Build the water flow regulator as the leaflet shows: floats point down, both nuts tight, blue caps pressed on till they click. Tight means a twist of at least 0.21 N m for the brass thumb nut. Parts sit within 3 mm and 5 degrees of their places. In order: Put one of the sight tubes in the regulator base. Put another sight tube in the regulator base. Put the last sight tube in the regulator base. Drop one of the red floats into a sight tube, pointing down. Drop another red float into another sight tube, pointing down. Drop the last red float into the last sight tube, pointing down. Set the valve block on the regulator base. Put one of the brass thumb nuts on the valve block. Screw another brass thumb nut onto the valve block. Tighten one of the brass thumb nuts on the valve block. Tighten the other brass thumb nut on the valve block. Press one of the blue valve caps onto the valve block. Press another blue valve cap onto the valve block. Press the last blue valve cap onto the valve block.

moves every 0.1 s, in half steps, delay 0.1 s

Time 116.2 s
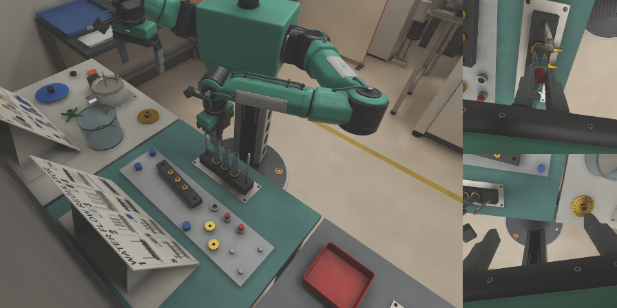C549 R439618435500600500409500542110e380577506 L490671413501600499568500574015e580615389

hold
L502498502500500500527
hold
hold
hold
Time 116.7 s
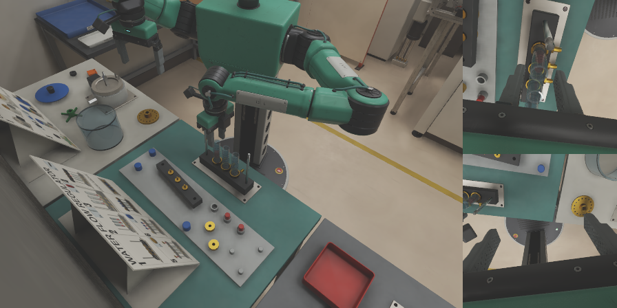C549 R439618435500600500409500542110e380577506 L490671413501600499568500574042e580615389

hold
hold
hold
hold
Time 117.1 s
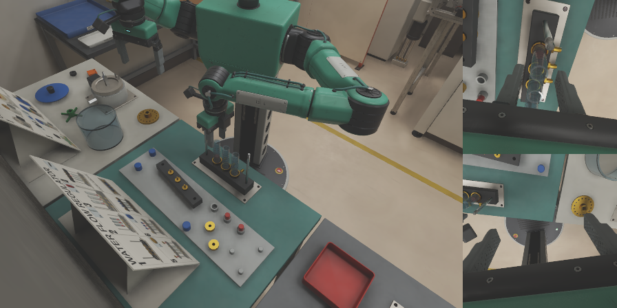C549 R439618435500600500409500542110e380577506 L490671413501600499568500574042e580615389

hold
L502480498
L503464488
L508464459
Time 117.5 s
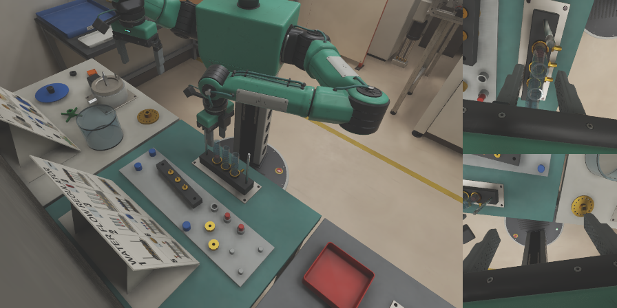C549 R439618435500600500409500542110e380577506 L490668412501600499568500574042e580614389

L514478429
L520500407e530510502
L522522398e526520500
L522534397e520526499
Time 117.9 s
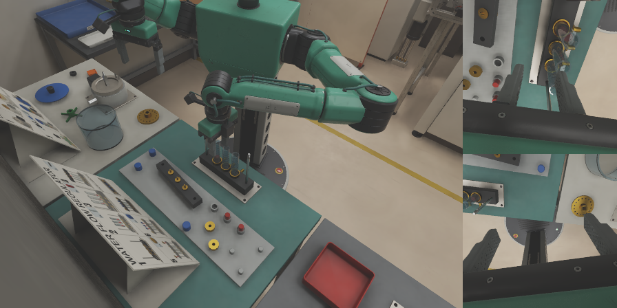C549 R439618435500600500409500542110e380577506 L493666397501600499568500574042e585614390

L520542399e518526499
L520550401
L518558407
L517572419
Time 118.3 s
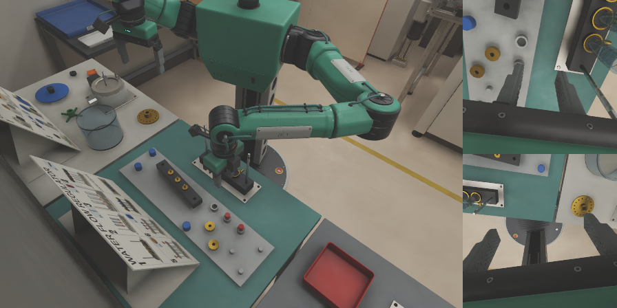C549 R439618435500600500409500542110e380577506 L497675375501600500568499574042e589619389

L514578431
L507570457
L503554482e494520498
L500530498e494512498
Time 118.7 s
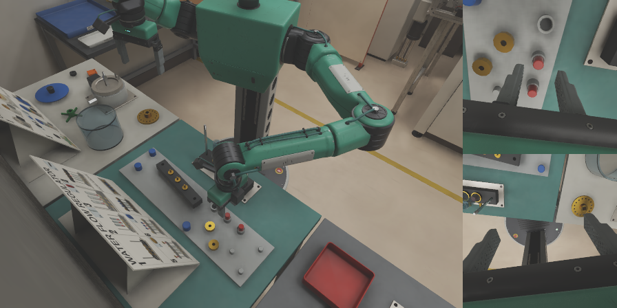C549 R439618434500600500409500542110e380577506 L499690362501600500568499574042e589628389

Le494506498
hold
hold
L500510502
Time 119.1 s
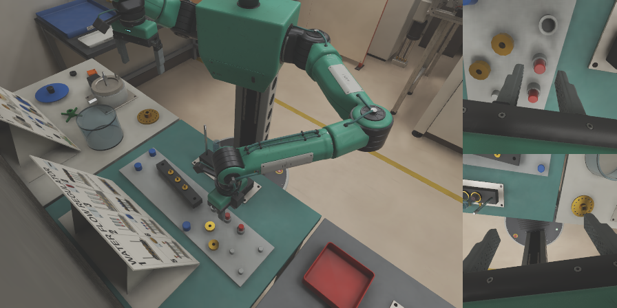C549 R439618435500600500409500542110e380577506 L499693362501600499568500574042e589629389

L500520502
L500524502
L500522502
hold
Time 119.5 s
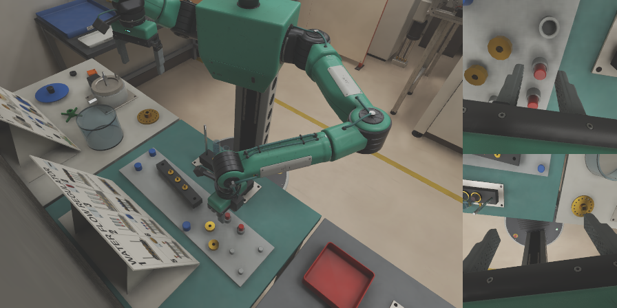C549 R439618435500600500409500542110e380577506 L499697362501600499568500573042e588631388

L502504502
hold
L500498502500500500460
L500498502500500500460
L500498502500500500466
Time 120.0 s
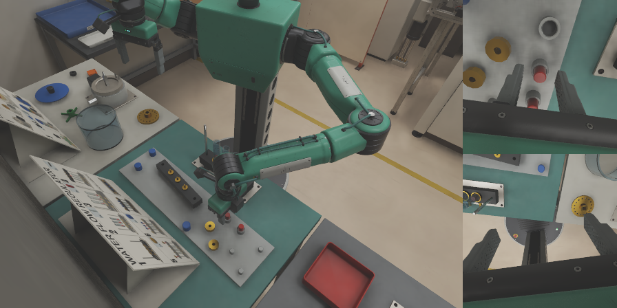C549 R439618435500600500409500542110e380577506 L499698362501600499568500574033e588632388

hold
hold
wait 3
L500480502
L500458504
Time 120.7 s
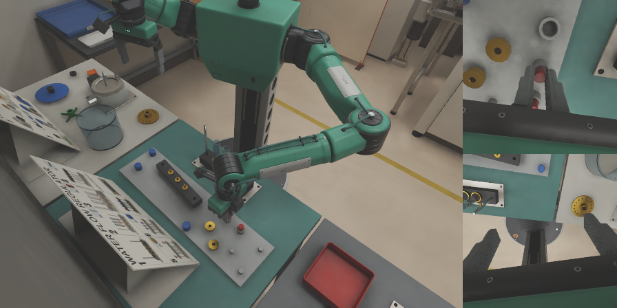C549 R439618435500600500409500542110e380577506 L499698362501600499568500574015e588632388

L500426508e502464502
L501406516
L500400536
L497410556
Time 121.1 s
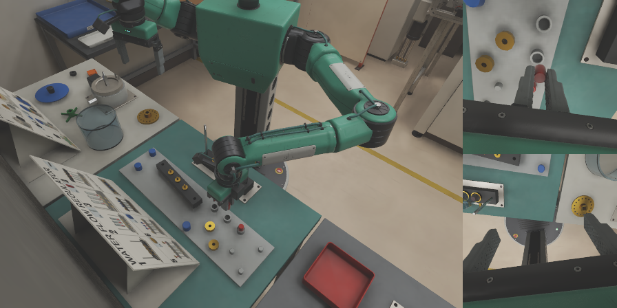C549 R439618435500600500409500542110e380577506 L499682364501600499568500574015e589625389

L497426576
L497442590e506466506
L496456600500500500500
L496464604
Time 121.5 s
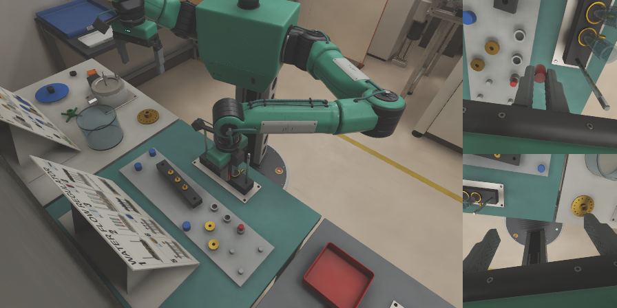C549 R439618435500600500409500542110e380577506 L499668381501600498568501574015e591618390

L496472606
L496478600
L497490580
L497502554e488492499
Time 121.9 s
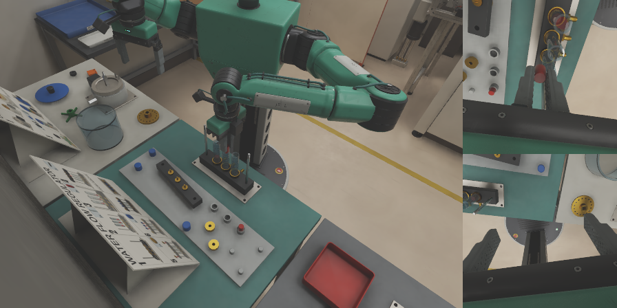C549 R439618435500600500409500542110e380577506 L498663401501600498568501574015e591614391

L500504526
L501502510
hold
L500498502
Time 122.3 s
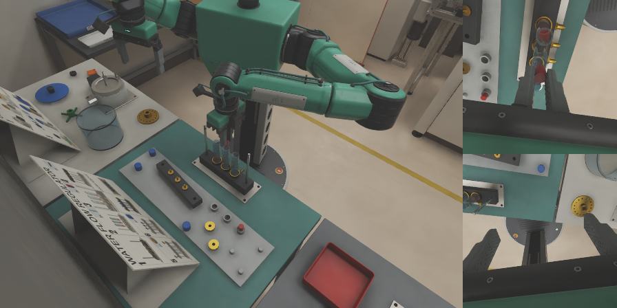C549 R439618435500600500409500542110e380577506 L498664406501600498568501574015e589612391

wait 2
L500504502
L500508500
L500512502
L502512502
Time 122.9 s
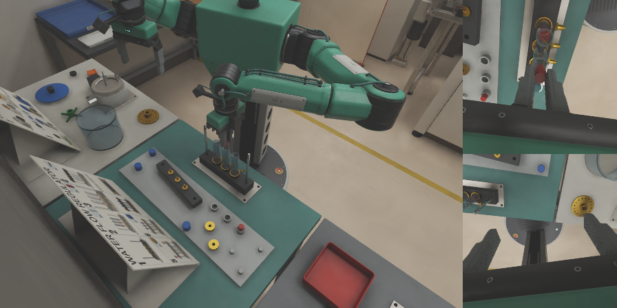C549 R439618435500600500409500542110e380577506 L498665406501600499568501574015e589613390

L502518502
L502520502
L500520502
L500514502
